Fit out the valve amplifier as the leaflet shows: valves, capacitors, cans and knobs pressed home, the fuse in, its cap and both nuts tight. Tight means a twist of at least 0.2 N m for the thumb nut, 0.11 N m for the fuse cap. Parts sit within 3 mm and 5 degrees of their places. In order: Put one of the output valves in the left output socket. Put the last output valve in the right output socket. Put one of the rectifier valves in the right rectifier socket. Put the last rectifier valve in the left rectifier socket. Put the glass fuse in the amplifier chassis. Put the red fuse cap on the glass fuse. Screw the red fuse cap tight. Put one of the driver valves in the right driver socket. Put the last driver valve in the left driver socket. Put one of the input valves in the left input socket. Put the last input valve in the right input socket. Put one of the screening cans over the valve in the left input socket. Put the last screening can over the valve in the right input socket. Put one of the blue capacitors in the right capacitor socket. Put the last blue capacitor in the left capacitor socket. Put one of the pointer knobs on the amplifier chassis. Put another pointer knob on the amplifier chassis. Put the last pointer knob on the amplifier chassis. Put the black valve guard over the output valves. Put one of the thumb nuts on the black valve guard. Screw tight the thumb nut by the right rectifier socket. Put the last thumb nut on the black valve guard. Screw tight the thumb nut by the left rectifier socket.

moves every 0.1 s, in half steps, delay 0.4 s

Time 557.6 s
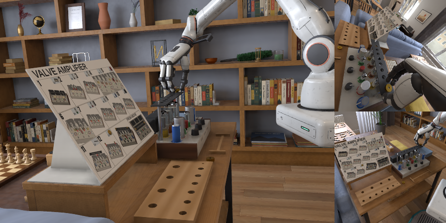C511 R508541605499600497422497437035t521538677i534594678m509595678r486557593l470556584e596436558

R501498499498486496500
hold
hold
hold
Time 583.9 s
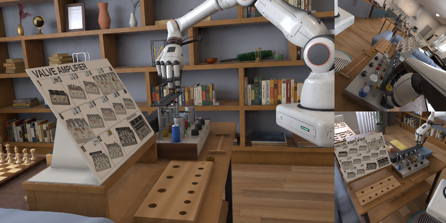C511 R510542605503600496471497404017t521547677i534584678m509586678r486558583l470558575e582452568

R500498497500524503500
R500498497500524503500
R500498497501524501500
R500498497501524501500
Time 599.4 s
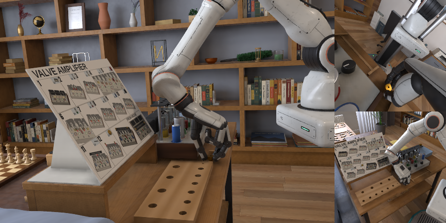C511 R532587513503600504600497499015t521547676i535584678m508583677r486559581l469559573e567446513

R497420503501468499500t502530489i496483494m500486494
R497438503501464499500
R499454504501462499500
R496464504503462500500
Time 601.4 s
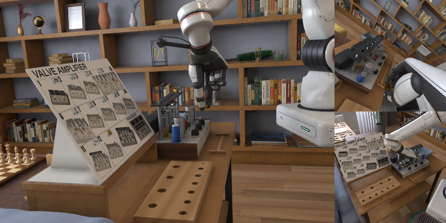C511 R525543517498600504530497595016t521547677i534585678m509583678r485561579l469560572e604425511

R493482507500462500500
R493484507500464500500
R492486509501464501500
R492486509501464501500
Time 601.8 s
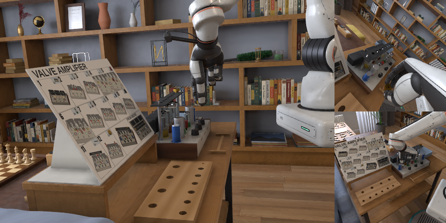C511 R523540518497600503502497600016t521547677i534585678m509583678r485561579l469560572e613422513

R492486509499464501500
R490488508499464501500
R490488508500464503500
R489488509500462503500
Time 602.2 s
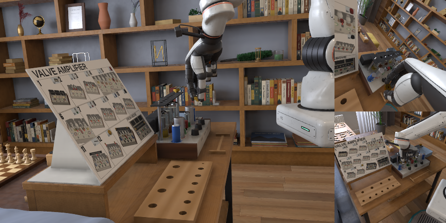C511 R521537519497600502477497597016t521547677i534585678m509583678r485561579l469560572e621421517

R488490510500462500500
R488490510500464500500
R488492510500464503500
R486492512499464504500
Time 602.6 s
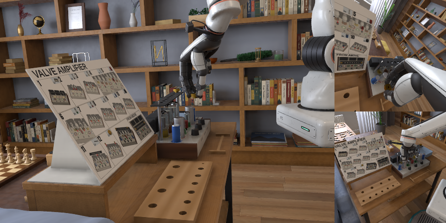C511 R518534520496600501447497585016t521547677i534585678m509583678r485561579l469560572e630421519

R485492511499464501500
R485492511499464501500
R485494511499464501500t503529490i496482493
R484496512499464501500
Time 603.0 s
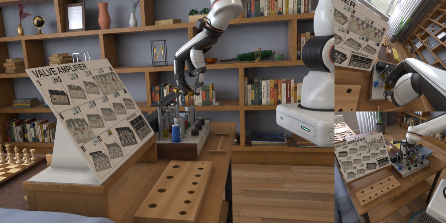C511 R515533521496600500425497566016t521547677i534585678m509583678r485561579l469560572e636421521

R481496512499464501500
R484496512499468501500
R484498512499472501500
R484498512499472501500
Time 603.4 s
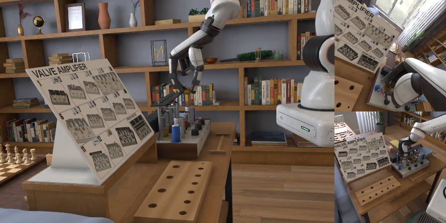C511 R512532522496600498411498545016t521547677i534585678m509583678r485561579l469560572e638421520

R485498511499472501500
R485498511499472501500
R483500509499472501500
R482500511499470501500
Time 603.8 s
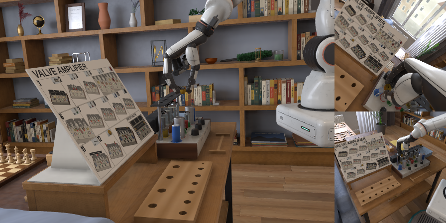C511 R508531524497600497402498517015t521547677i534584678m509583678r485561579l469560572e636421519

R482500511499468501500
R481498512497464500500
R479498511497462500500
R478498512499464501500
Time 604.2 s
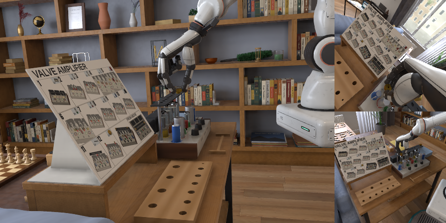C511 R505531526497600497400497495015t521547677i534584678m509583678r485561579l469560572e631421519

R479498514500464500500
R481498512499462499500
R479500514497462500500
R479500514499464501500
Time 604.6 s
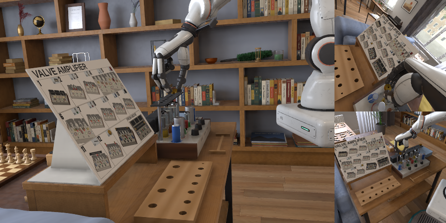C511 R501531528498600496405497468015t521547677i534584678m509583678r485561579l469560572e621421521

R481500512500464500500
R481500512499464499500
R482500514499464499500
R484502512500464500500
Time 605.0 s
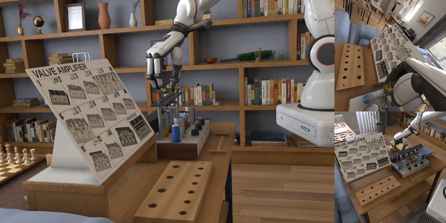C511 R497531530499600496418497443015t521547677i534584678m509583678r485561579l469560572e610423526

R483504509500462500500
R488510508499462499500
R493514505499466499500
R499518501500470500500
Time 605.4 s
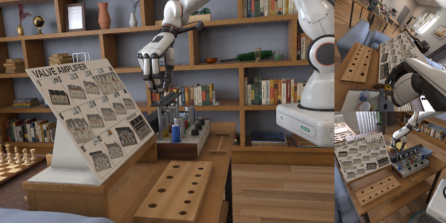C511 R493531533500600495435497424015t521547677i534584678m509583678r485561579l469560572e599427531

R500516500501474499500
R503512500500480497500
R503508500499488499500
R503504500500496500500
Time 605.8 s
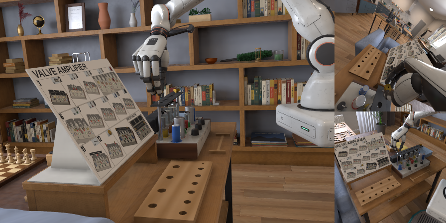C511 R491533535502600496462496407015t521547677i534584678m509582678r485561579l469560572e588433535

Rt502528490m499488494
Rt501520494i497486495m499491496
hold
hold
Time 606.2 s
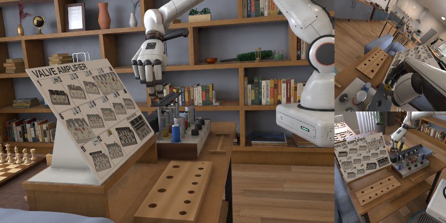C511 R491536535503600496477497403015t521547677i534584678m509582678r485561579l469560572e582436537

R501498499
R500500500
R500502500
R501502499
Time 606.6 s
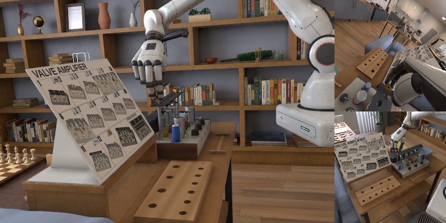C511 R491537535503600496478497403016t521546677i534584678m509582678r485561579l469560572e582436537

R501502499
R503502500
R503502500
R503502500
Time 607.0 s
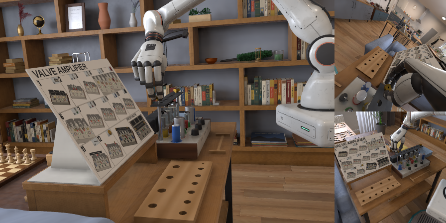C511 R491537535503600496477497403016t521546677i534584678m509582678r485561579l469560572e582436537

R503504500
R501504501
R503502500
R503502500
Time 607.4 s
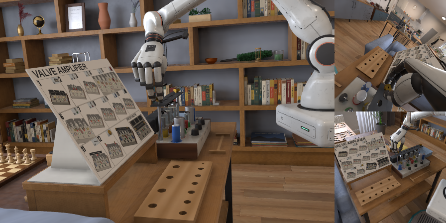C511 R491538535503600496477497403016t521546677i534584678m509582678r485561579l469560572e582437537

hold
R501500499
hold
hold
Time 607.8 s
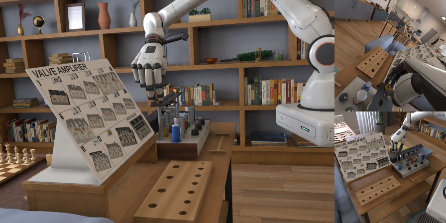C511 R491539535503600496477497403016t521546677i534584678m509582678r485561579l469560572e581437537

hold
hold
hold
hold
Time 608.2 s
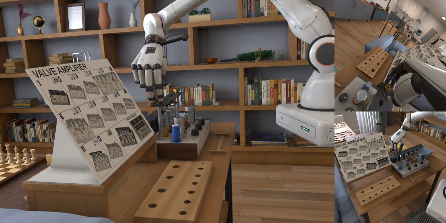C511 R491540535503600496477497403016t521546677i534584678m509582678r485561579l469560572e581437537

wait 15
R503500500t501521494i497485495m500492497
hold
R503500500
R503500500
hold
Rt503523493i496485494m500491496
hold
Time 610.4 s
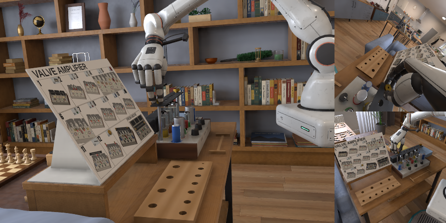C511 R491540535503600496477497403016t520546677i534583678m509583678r485561579l469560572e581437537

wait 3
Rt503524492
hold
Rt503525492i497484494m500490495
Rt503526492
hold
Rt504528491i497483493m499489495
Rt504529490i496482493m499488495
Rt504530490
hold
Ri497482493
hold
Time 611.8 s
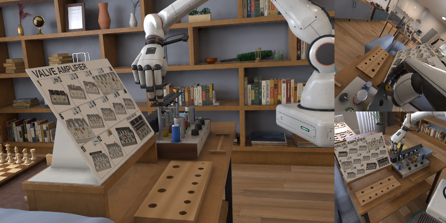C511 R491540535503600496477497403016t520546677i534583678m509582678r485561579l469560572e581437537

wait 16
Rt505530489m500488494
hold
hold
hold
hold
hold
hold
hold
hold
hold
R503498500500512500500
R504498501500528500500
R504498501501546501500
R504500501501558501500
R504500501500562503500
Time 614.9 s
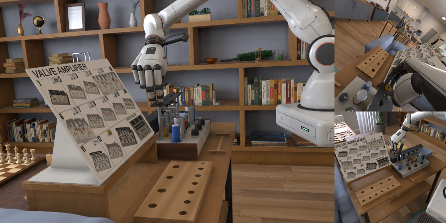C511 R491540535503600496477497403016t521546677i534583678m509582678r485561579l469560572e581437537

R504500501500564503500
R506500500501564501500
R504500498501562501500
R504500498501556501500
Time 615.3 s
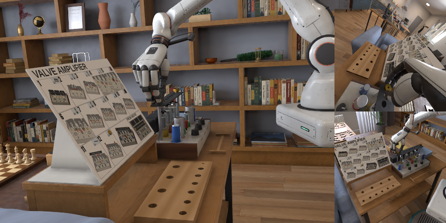C511 R490541535502600496448497415016t521546677i534584678m509582677r485561579l469560572e589432535

R504500498501554501500
R504500498501546501500t505530490i496481492m499488495
R504500498501540501500
R504500498503534500500
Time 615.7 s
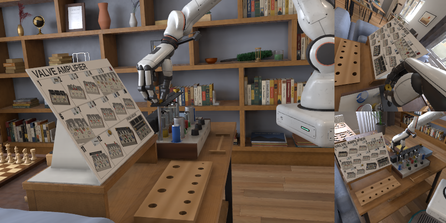C511 R489541535500600495415497448016t521546677i534584678m509582677r485561579l469560572e600426530

R504500498503530500500
R501502499501526501500
R501502499501522501500
R501500499500522500500
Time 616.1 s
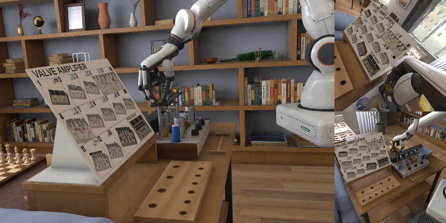C511 R488541536498600495402497482015t521546677i534584678m509582677r485561579l469560572e607424526

R501500499501520499500
R501500499503520500500
R501500499501520501500
R501500499500518500500
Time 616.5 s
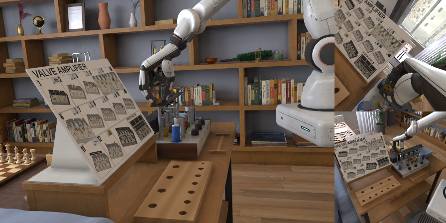C511 R488541536496600496400497503015t521546677i534584677m509582677r485561579l469560572e609423524

R501500499500518500500
R501500499500520500500
R503500497500522500500
R501502499501526499500
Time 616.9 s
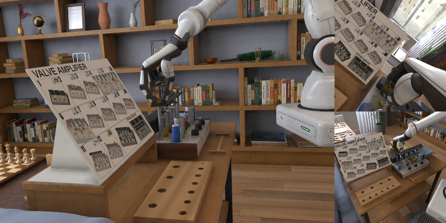C511 R487541536496600497402497518015t521546677i534583677m509582677r485561579l469560572e610423522

R501502499501530499500
R503502497500536500500
R501500499500544500500
R501500499501552499500
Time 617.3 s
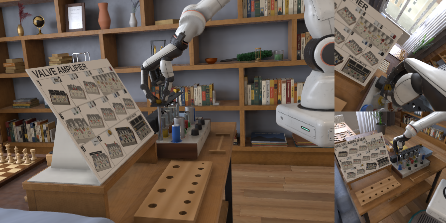C511 R487541536496600497406497533015t521546677i534583677m509582677r485561579l469560572e611423522

R501500499503560500500
R500502497503562500500
R500500497501562499500
R500500497500564497500
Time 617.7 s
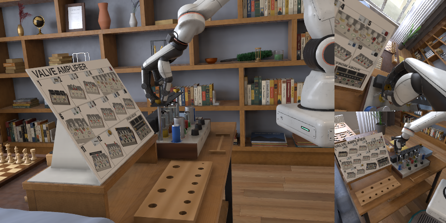C511 R487541537495600498418497557015t521546677i534584677m509582677r485561579l469560572e609423520

R499500499501564499500
R499500499501562499500
R499500499500564500500
R500500500499564499500
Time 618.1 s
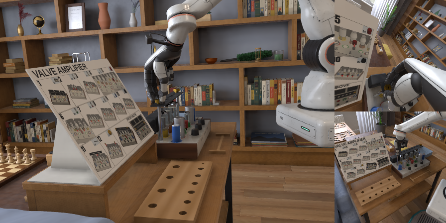C511 R487541538495600501453497588015t521546677i534583677m509582677r485561579l469560572e600425517

R499500501499564499500
R499500501499564499500
R499500501501562499500
R499500501501562499500
